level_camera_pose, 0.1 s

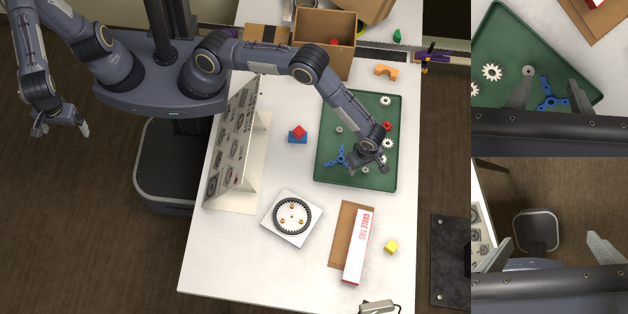R -536 1353 766, 0 100 0, -99 0 13, 110. L 355 1698 795, -1 100 0, -90 -1 -44, 52. Base. Camera 1792, -3 90 44, 100 4 0
R366838441500600500401500513110 L589925449499600500410499456052 B500500500

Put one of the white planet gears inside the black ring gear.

L599925456500600500412500452052
